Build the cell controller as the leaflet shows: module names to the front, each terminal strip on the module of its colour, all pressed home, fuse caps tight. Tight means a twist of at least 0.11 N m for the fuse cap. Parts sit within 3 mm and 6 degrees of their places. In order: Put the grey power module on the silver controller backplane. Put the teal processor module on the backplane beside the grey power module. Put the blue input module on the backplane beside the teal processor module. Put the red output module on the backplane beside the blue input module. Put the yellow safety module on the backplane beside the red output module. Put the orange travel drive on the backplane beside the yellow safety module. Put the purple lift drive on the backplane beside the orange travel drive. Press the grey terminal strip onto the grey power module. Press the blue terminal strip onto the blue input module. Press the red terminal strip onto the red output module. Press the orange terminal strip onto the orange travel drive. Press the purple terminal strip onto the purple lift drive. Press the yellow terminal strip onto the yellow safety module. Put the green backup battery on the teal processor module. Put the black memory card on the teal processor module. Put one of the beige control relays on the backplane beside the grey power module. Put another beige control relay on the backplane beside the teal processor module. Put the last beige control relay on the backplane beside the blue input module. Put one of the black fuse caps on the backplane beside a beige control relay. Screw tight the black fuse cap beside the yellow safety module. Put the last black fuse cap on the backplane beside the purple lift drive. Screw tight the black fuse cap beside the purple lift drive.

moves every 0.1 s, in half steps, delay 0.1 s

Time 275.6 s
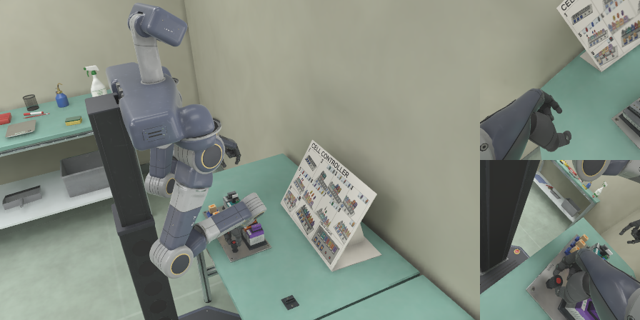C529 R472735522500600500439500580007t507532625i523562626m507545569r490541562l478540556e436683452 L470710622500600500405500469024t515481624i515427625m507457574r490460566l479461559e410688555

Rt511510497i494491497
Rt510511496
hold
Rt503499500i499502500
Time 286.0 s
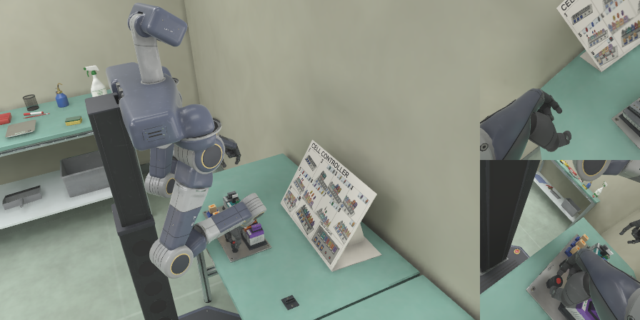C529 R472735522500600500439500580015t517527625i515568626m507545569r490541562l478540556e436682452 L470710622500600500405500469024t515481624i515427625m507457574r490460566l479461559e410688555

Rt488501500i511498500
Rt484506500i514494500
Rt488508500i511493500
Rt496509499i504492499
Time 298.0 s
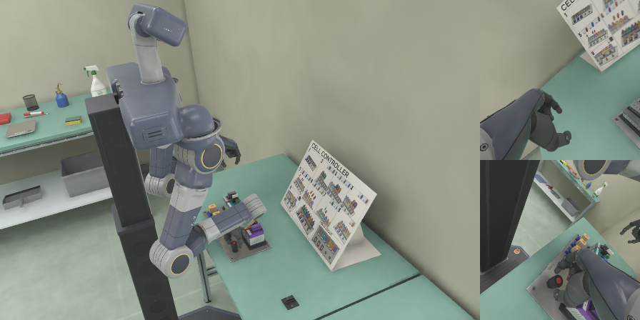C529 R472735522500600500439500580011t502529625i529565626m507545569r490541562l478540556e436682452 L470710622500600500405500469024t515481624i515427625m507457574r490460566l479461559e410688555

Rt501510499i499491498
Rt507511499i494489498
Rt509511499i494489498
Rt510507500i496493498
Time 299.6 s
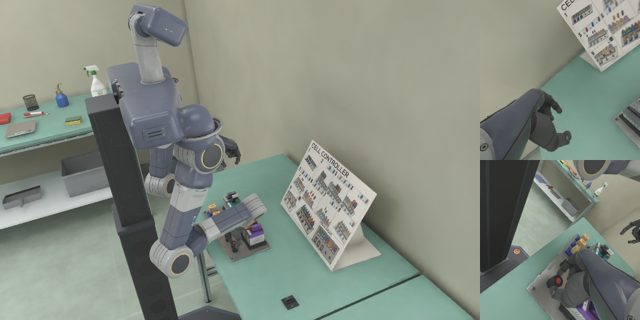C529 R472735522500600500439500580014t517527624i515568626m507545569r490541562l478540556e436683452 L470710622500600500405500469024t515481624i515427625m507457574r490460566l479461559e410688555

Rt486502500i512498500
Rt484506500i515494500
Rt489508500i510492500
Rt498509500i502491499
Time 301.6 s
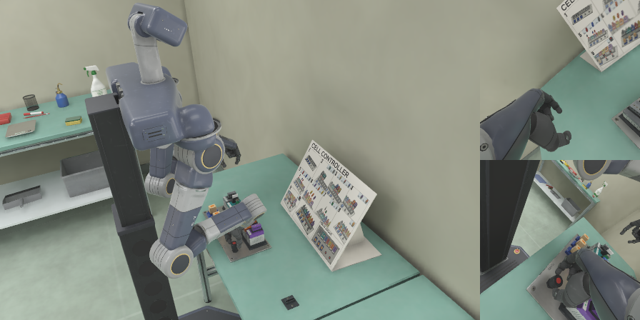C529 R473735522500600500439500580015t509527625i522568626m507545569r490541562l478540556e436682452 L470710622500600500405500469024t515481624i515427625m507457574r490460566l479461559e410688555

Rt490505500i509495500
Rt492506500i508494500
Rt498507499i503493499
Rt505509499i497491498
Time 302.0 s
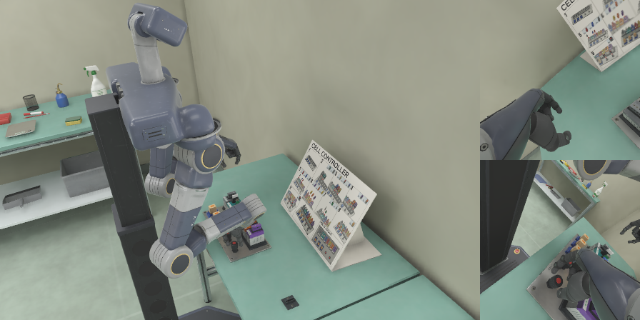C529 R472735522500600500439500580007t499531625i531563626m507545569r490541562l478540556e436682452 L470710622500600500405500469024t515481624i515427625m507457574r490460566l479461559e410688555

Rt509511499i493489497
Rt510507500i494492498
hold
Ri496493498
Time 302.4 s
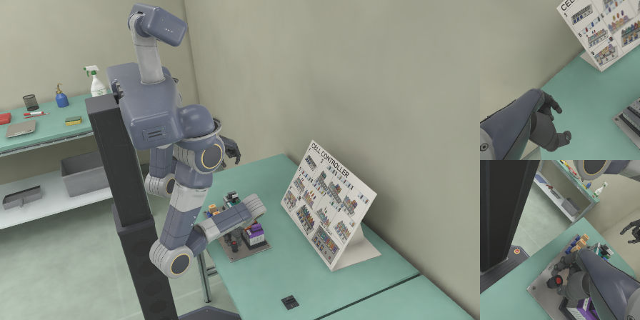C529 R472735522500600500439500580002t503535625i528559625m507545569r490541562l478540556e436682452 L470710622500600500405500469024t515481624i515427625m507457574r490460566l479461559e410688555

hold
hold
Rt508507499i497493497
hold
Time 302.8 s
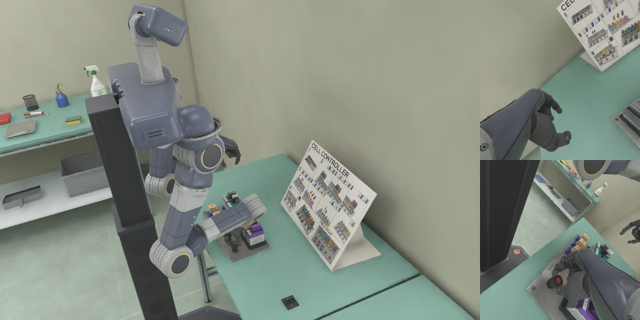C529 R472735522500600500439500580003t503534625i527560625m507545569r490541562l478540556e436683452 L470710622500600500405500469024t515481624i515427625m507457574r490460566l479461559e410688555

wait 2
Rt506510498i497491497
Rt503506499i499495499
Rt498500500i502501500
Rt496497500i503504500
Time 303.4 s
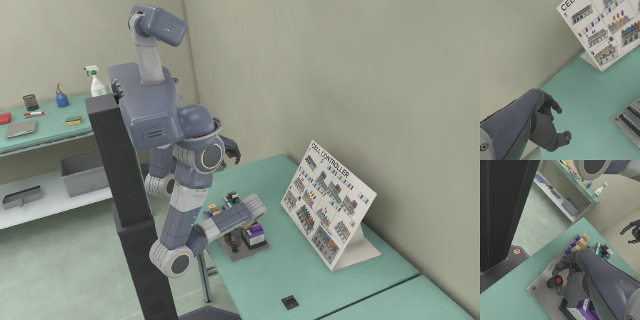C529 R473735522500600500439500580003t503534625i528560625m507545569r490541562l478540556e436683452 L470710622500600500405500469024t515481624i515427625m507457574r490460566l479461559e410688555

Rt499496500i500505500
Rt505494499i495507500
Rt511494500i489506500
Rt512495500i488504500
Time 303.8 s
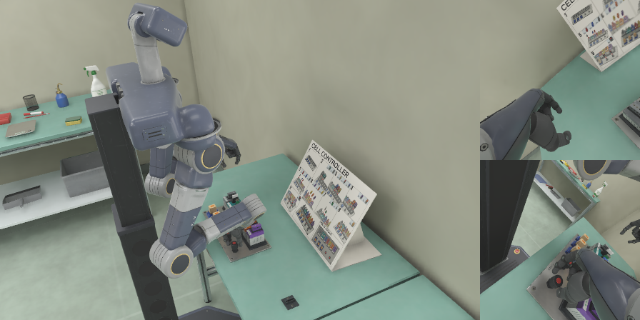C529 R472735522500600500439500580011t504529624i526566625m507545569r490541562l478540556e436682452 L470710622500600500405500469024t515481624i515427625m507457574r490460566l479461559e410688555

Rt499501500i501499500
Rt502499500i498500500m500499504r500500502l500500501
Rt504498500i497500500m500499505l500500502
Rt506497500r500500502
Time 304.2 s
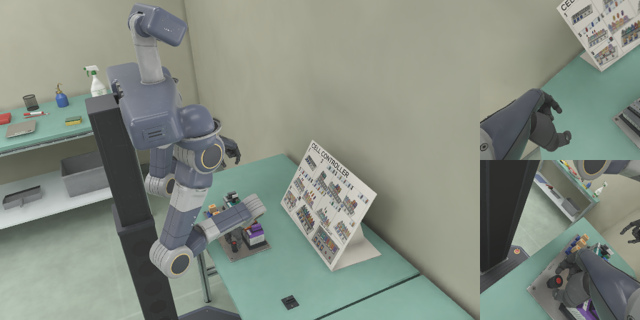C529 R472735522500600500439500580014t511527625i520568625m507544572r490541563l478540557e436682452 L470710622500600500405500469024t515481624i515427625m507457574r490460566l479461559e410688555

R499500498500492500500i497500500r500500502
R500502500500480500500l501500501
R498502501498472501500i499500500r500499501
R500502500498466501500l501499501
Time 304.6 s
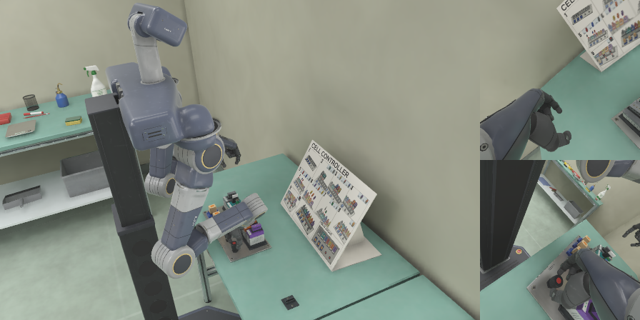C529 R472736522500600500432500573017t515524625i515569625m507543574r490541565l478540559e440684454 L470710622500600500405500469024t515481624i515427625m507457574r490460566l479461559e410688555

R500502500500462500500
R498502501499462498500
R497500500499462498500
R497500500500462500500
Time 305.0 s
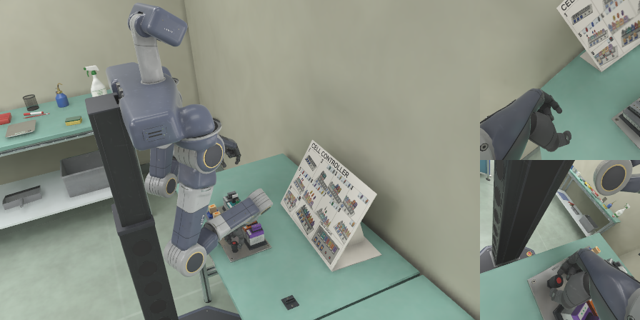C529 R472736523501600499414501552017t515525625i515569625m507543574r490540566l479539559e447688458 L470710622500600500405500469024t515481624i515427625m507457574r490460566l479461559e410688555

R498500501500468500500
R500500500500474500500
R500500500500484500500
hold
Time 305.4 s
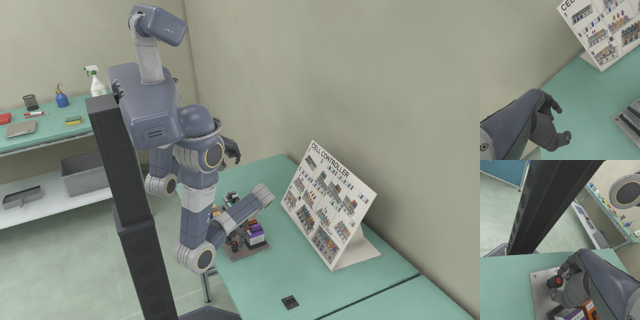C529 R473736523501600500405501531017t515525625i515569625m507543574r490540566l479539559e451689461 L470710622500600500405500469024t515481624i515427625m507457574r490460566l479461559e410688555

hold
Rt500502500i500498500
R499500498t500506500i500495500
Ri500495500
Rt500505500i501494500
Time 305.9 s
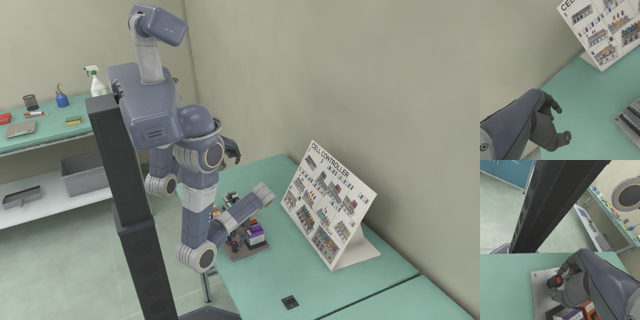C529 R473736523501600500405501530012t515528625i515566626m507543574r490540566l479539559e451689461 L470710622500600500405500469024t515481624i515427625m507457574r490460566l479461559e410688555

Rt500502499i500497499
Rt500508497i501491497m500500498r500500499l500500499
Rt501515495i502485495m500500497r500500497l500500497
Rt502518495i503483495m500500497l501500497
Rm500500497r500500497
Rm500500497r500500497l501501498
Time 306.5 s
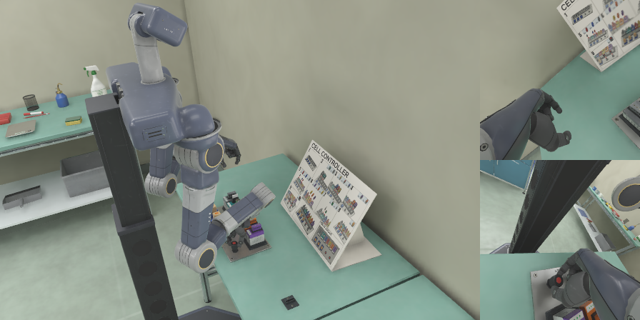C529 R473736523501600500405501530009t515530624i515564625m507544571r490540563l479539557e451689461 L470710622500600500405500469024t515481624i515427625m507457574r490460566l479461559e410688555

Rm500500497l500500498
Rm500500497r500500497l500500498
Rm500500497l500500498
Rm500500497r500501497l500501498
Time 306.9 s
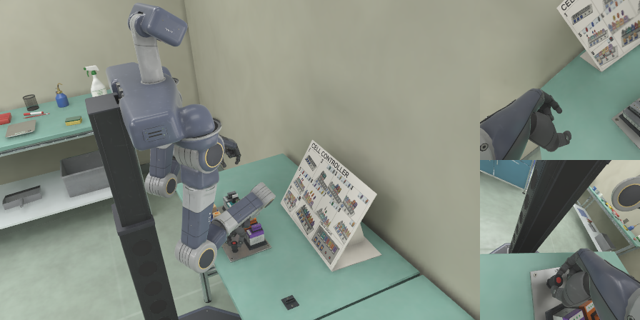C529 R473736523501600500405501530009t515530624i516564625m507544568r490540560l479539555e451689461 L470710622500600500405500469024t515481624i515427625m507457574r490460566l479461559e410688555

hold
Rm500500497r500501498l500501498
R496500498
hold
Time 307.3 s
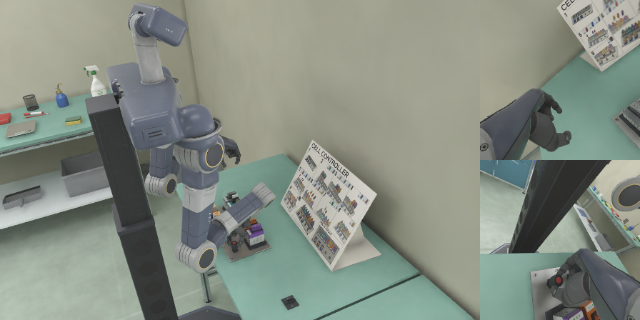C529 R473736523501600500405501531009t515530624i516564625m507544564r490541557l478541552e451689461 L470710622500600500405500469024t515481624i515427625m507457574r490460566l479461559e410688555

Rm500501499r500501499l500501499
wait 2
R498500497500508500500r499502499
R498500497500520500500
R498500497500536500500
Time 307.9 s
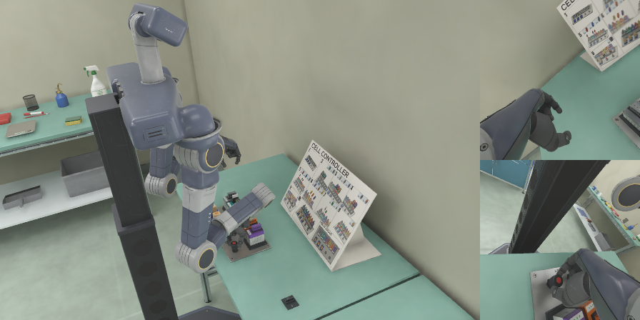C529 R472736523501600500405501532010t515530624i516564625m507545563r490542556l478542551e450689461 L470711622500600500405500469024t515481624i515427625m507457574r490460566l479461559e410688555

R498500497500546500500
R499500498500552500500
R497500500500556500500
R497500500500556500500t505517495
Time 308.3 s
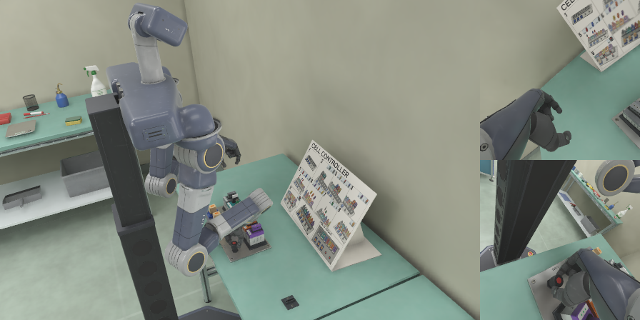C529 R473736523500600499420501560010t514530624i516564625m507545563r490543556l478542551e444686456 L470710622500600500405500469024t515481624i515427625m507457574r490460566l479461559e410688555

R498500497500556500500
R498500497500556500500
R496500498502556499500
R496500498500558497500
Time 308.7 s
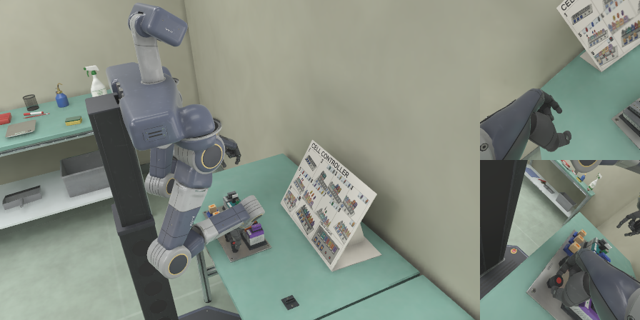C529 R473736523500600499456501590010t514530624i516564625m507545563r490543556l478542551e431679449 L470710622500600500405500469024t515481624i515427625m507457574r490460566l479461559e410688555

R496500498500558500500
R497500500500556500500
R496500498500556500500
R496500498500556500500
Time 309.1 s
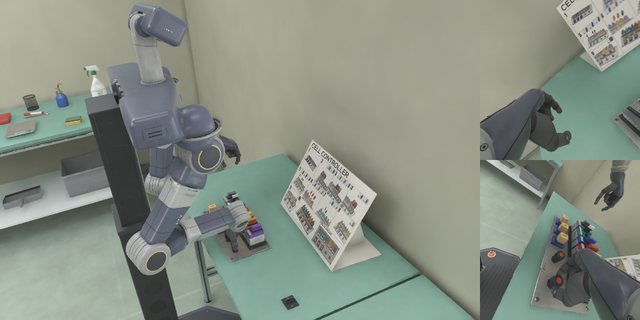C529 R473736523500600499496501600010t513530624i516564625m507545563r490543556l478542551e418670448 L470710622500600500405500469024t515481624i515427625m507457574r490460566l479461559e410688555

R497502500500556500500t507517495
R497502500499558498500e428448548
R497500500499554498500t510517495
R497500500502536499500
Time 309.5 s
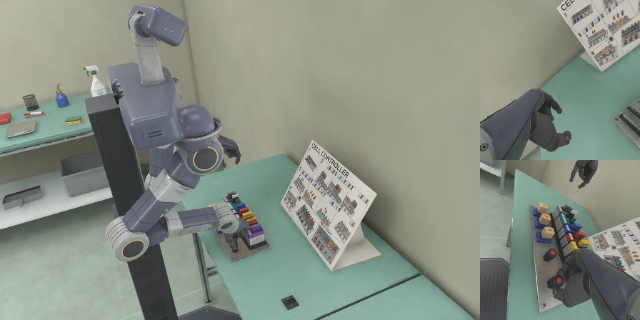C529 R472737523499600499537501593009t511530624i516564625m507545563r490543556l478542551e405660457 L470710622500600500405500469024t515481624i515427625m507457574r490460566l479461559e410689555

R499500498502518499500t512517495
R499500498500512500500
R502500499500496500500
hold
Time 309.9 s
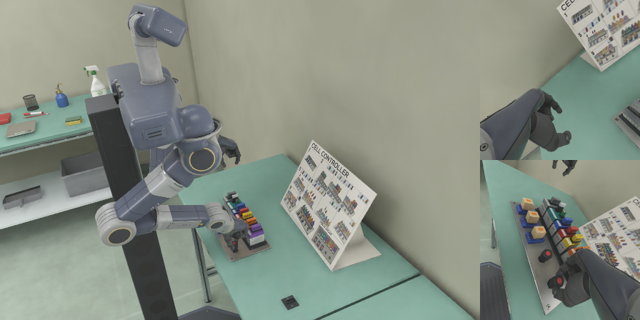C529 R472737523499600499549501587010t512530624i517563625m507545563r490543556l478542551e403658459 L470710622500600500405500469024t515481624i515427625m507457574r490460566l479461559e410689555

hold
hold
Rt511518494i501485495
Re502500493
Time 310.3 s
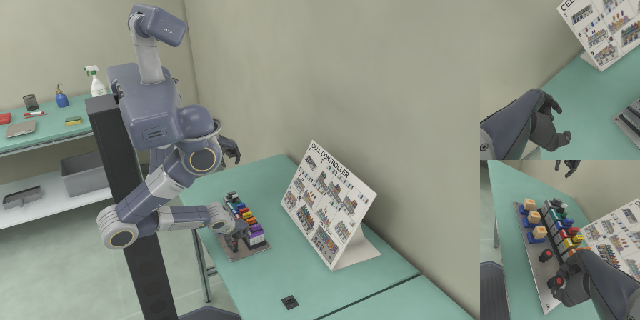C529 R472736523500600500545501589010t514529624i516563625m507545563r490543556l478542551e403659458 L470710622500600500405500469024t515481624i515427625m507457574r490460566l479461559e410689555

R499500498e516508468
R499500498500502500500e529514449
Re535516447
Re538514450
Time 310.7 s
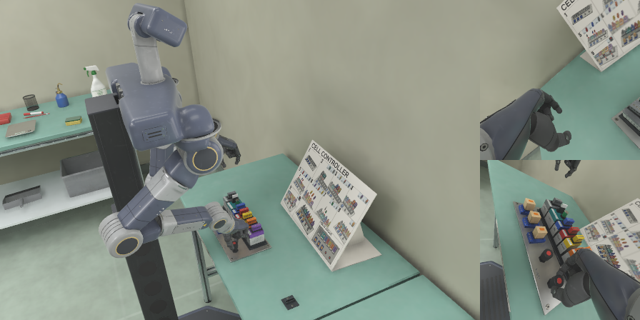C529 R472736523500600499546501589010t515530624i516563625m507545563r490543556l478542551e407661452 L470710622500600500405500470024t515481624i515427625m507457574r490460566l479461559e410689555

Re540514453
Re544512455
Re545512457
Re546512461
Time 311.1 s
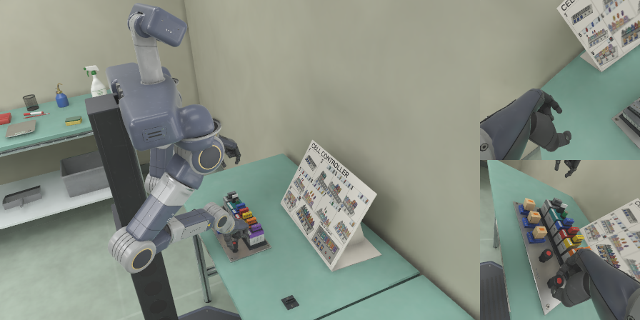C529 R472737523500600500546501589010t515530624i516564625m507545563r490543556l478542551e419665438 L470710622500600500405500469024t515481624i515427625m507457574r490460566l479461559e410688555

Re548512464
Re552510466
Re550508470
R500500500500506500500
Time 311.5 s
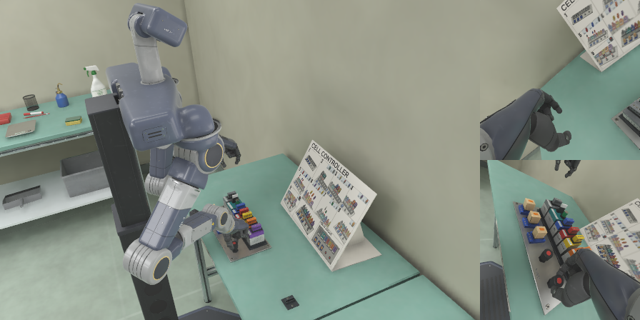C529 R472736523500600500545501589010t515530624i516564625m507545563r490543556l478542551e431667430 L470710622500600500405500469024t515481624i515427625m507457574r490460566l479461559e410688555

R500500500500512500500e488498507
R499500498500518500500
R499500498500518500500
R500500500500514500500
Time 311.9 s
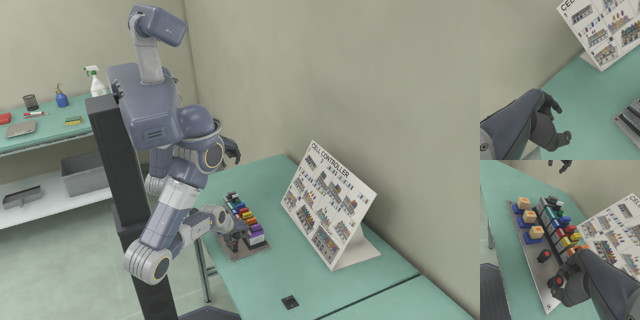C529 R472736523499600500555501584010t515530624i516564625m507545563r490543556l478542551e426666433 L470710622500600500405500469024t515481624i515427625m507457574r490460566l479461559e410688555

R499500498500510500500
R499500498500508500500
R500500500500508500500
R500500500500508500500
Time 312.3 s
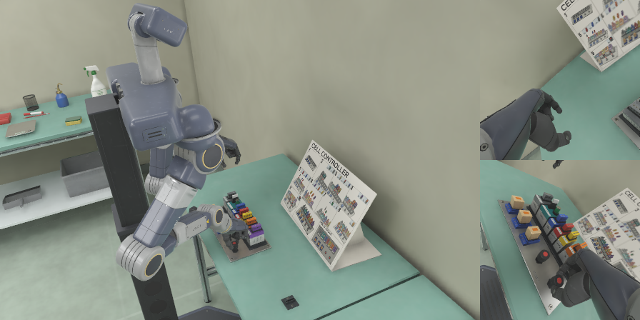C529 R472737523499600500559501580010t515530624i516564625m507545563r490543556l478542551e422665435 L470710622500600500405500469024t515481624i515427625m507457574r490460566l479461559e410688555

R499500498500498500500
hold
hold
hold
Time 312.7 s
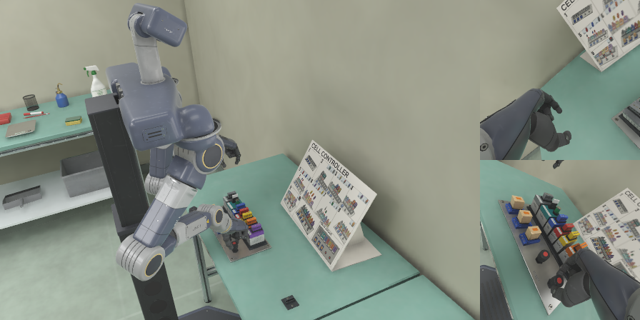C529 R472737523499600500558500581010t516530624i516564625m507545563r490543556l478542551e423665434 L470710622500600500405500469024t515481624i515427625m507457574r490460566l479461559e410688555

hold
Rt505510497i500491497
Rt501502500i500498500
Rt500499500i500501500
Rt500498500i500502500
R500500500t500497500i500503500
Rt500494500i500506500m500500502r500499501l500499501
Rt500493500i500507500m500499506r500499502
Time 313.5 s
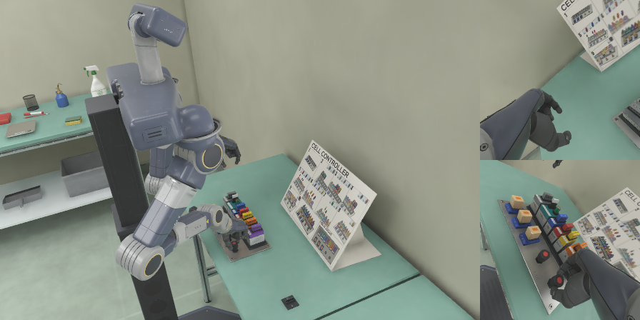C529 R472737523499600500559501581016t515526624i516569626m507545563r490543556l478542551e423665435 L470710622500600500405500469024t515481624i515427625m507457574r490460566l479461559e410688555

Rt500494500m500498507r500498506l500499504
Rm499499507r500499504l501497505
Rm499500506r500499506l501499506
Rr500499505
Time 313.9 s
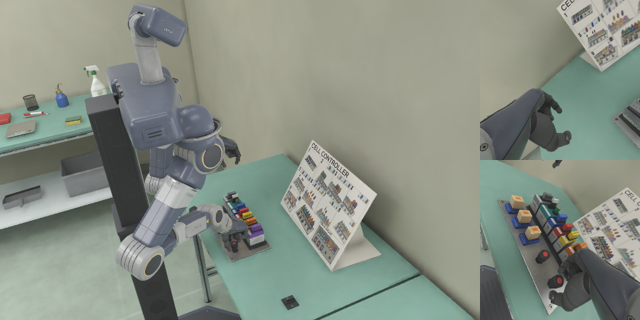C529 R472737523499600500559501581024t515520624i515574626m506543572r490541562l478539556e423665435 L470710622500600500405500469024t515481624i515427625m507457574r490460566l479461559e410688555

Rr500499503l500501503
R500490497r500500502
R504466495500502497500r500500501l501500501
R511446487499510496500
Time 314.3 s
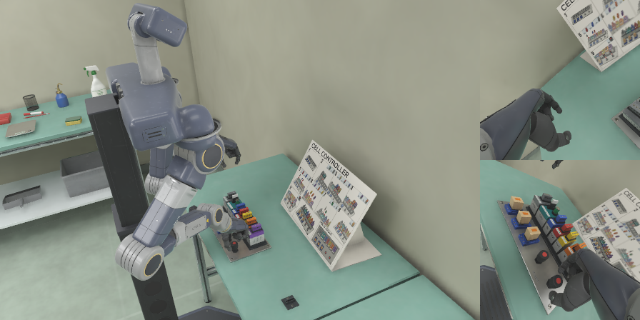C529 R473733522500600500559500581024t515520624i516574626m506543574r490540566l478540559e422664434 L470710622500600500405500469024t515481624i515427625m507457574r490460566l479461559e410688555

R524442475498522491500
R538446467495530486500
R550456463493532488500
R565464460488532491500
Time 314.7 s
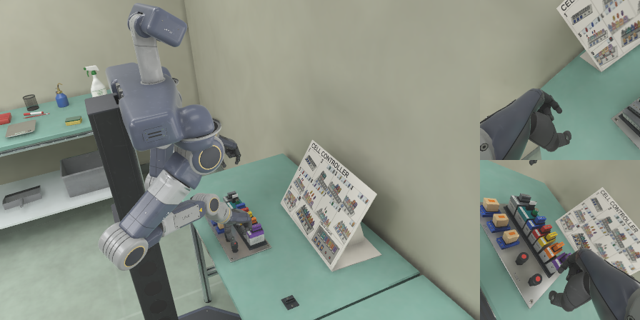C529 R481722516508600496574497567024t515520624i516574626m506543574r490540566l479540559e411657439 L469710622500600500405500469024t515481624i515427625m507457574r490460566l479461559e410688555

R582472457486530495500
R594480456486526501500
R598486455486522505500
R598488455488518507500
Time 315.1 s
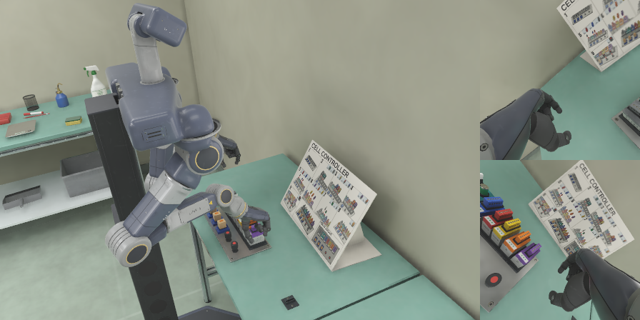C529 R500717506506599485586503551024t515520624i516574626m506543574r490540566l479540559e416669449 L470710622500600500405500469024t515481624i515427625m507457574r490460566l479461559e410688555

R595488450490514507500
R589488439498510507500
R581486428506506505500
R569484419514502502500
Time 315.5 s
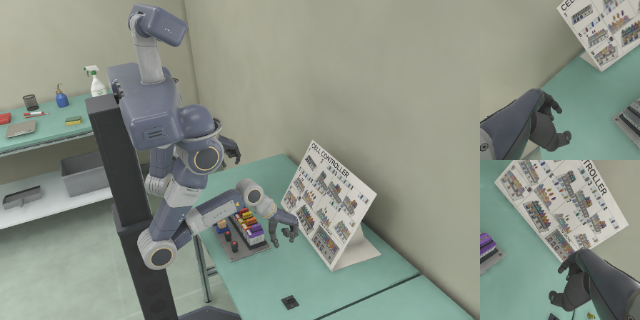C529 R520715493499598483589509544024t515520624i516574626m506543574r490540566l479540559e428682461 L470710622500600500405500469024t515481624i515427625m507457574r490460566l479461559e410688555

R556482414520498500500
R544480418522498499500
R531484435518498497500
R521490457513500498500
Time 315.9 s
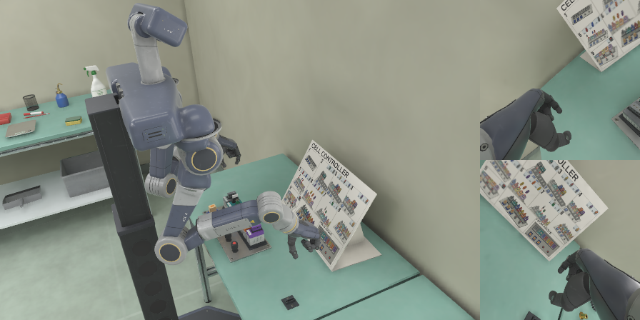C529 R530711476499600497589502546024t515520624i516574626m506543574r490540566l479540559e437687470 L470710622500600500405500469024t515481624i515427625m507457574r490460566l479461559e410688555

R509496478
R502498493
hold
hold
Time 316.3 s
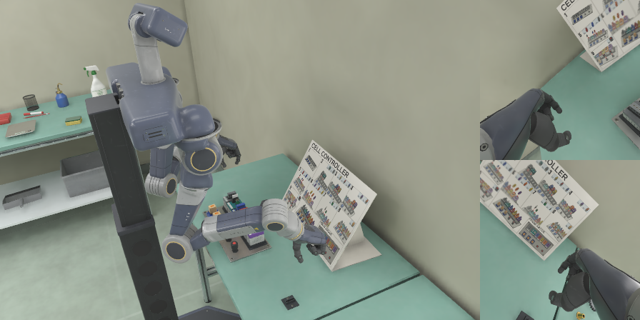C529 R531710474500600500589500546024t515520624i516574626m506543574r490540566l479540559e440688472 L470710622500600500405500469024t515481624i515427625m507457574r490460566l479461559e410688555

hold
hold
R498500501
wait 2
R497498500
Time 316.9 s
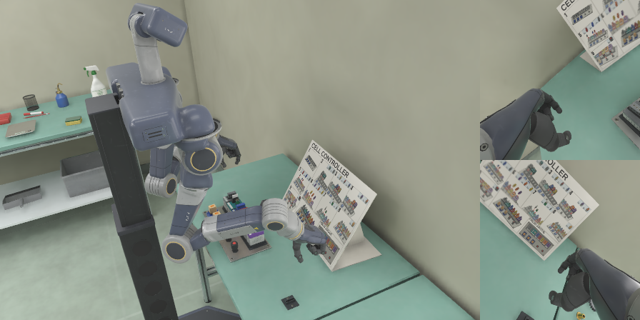C529 R531710474500600500589500546024t515520624i516574626m506543574r490540566l479540559e440688472 L470710622500600500405500469024t515481624i515427625m507457574r490460566l479461559e410688555

hold
hold
hold
hold
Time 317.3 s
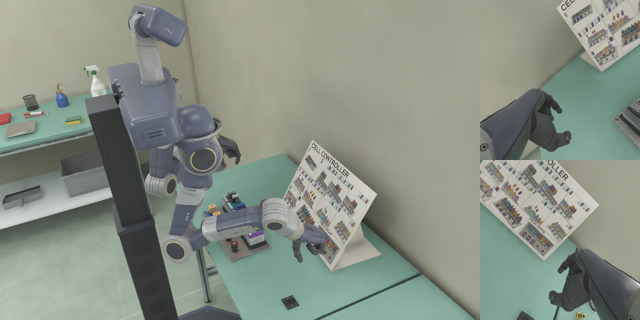C529 R531710474500600500589500546024t515520624i516574626m506543574r490540566l479540559e440688471 L470710622500600500405500469024t515481624i515427625m507457574r490460566l479461559e410688555

hold
hold
hold
hold
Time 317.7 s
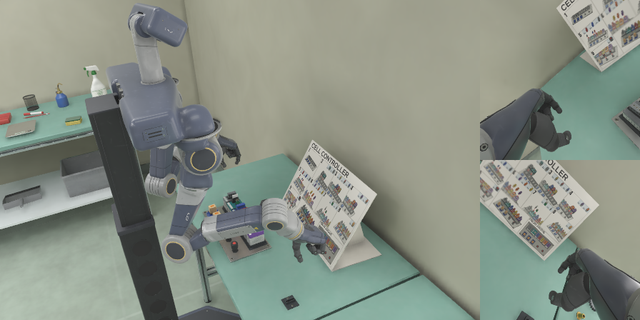C529 R531710474500600500589500546024t515520624i516574626m506543574r490540566l479540559e440688472 L470710622500600500405500469024t515481624i515427625m507457574r490460566l479461559e410688555

done
